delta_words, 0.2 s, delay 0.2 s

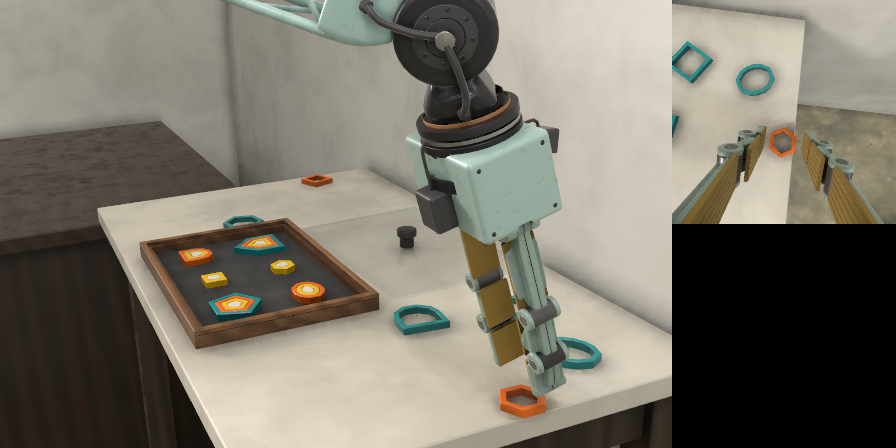R 173 400 745, 25 96 10, 37 0 -93, 56. Camera 459, -1 33 94, 100 3 0

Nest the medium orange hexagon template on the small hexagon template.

R down 17 tipaway 0
